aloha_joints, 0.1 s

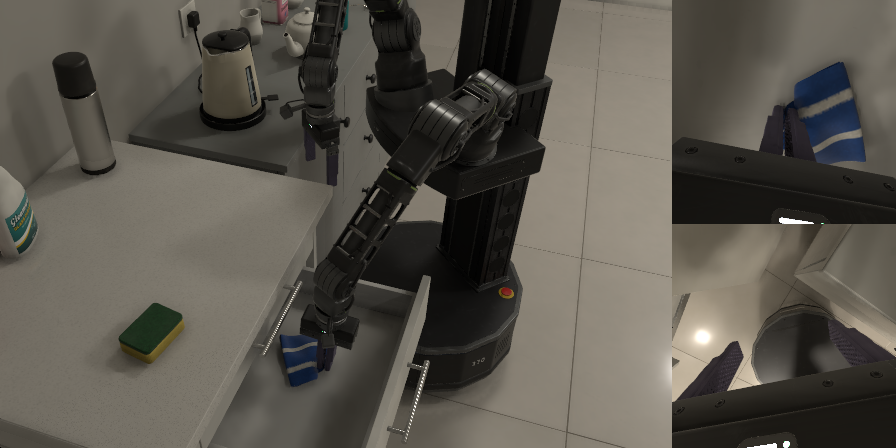R joints -39 31 -5 116 -19 46 50, 390 22 828, 0 0 -100, 0 -100 0, 110. L joints 27 57 -3 71 -16 42 28, 574 422 637, 7 -6 -100, 71 -70 9, 5. Torso joints 480. Camera 963 1244 1807, -34 -68 -65, -89 45 0
[0.465, 0.994, -0.050, 1.241, -0.277, 0.728, 0.482, 0.05, -0.687, 0.541, -0.092, 2.031, -0.335, 0.804, 0.865, 1.00, 0.480]

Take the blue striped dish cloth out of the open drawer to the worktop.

[0.466, 1.003, -0.053, 1.233, -0.278, 0.734, 0.482, 0.00, -0.687, 0.541, -0.092, 2.030, -0.335, 0.806, 0.865, 1.00, 0.480]
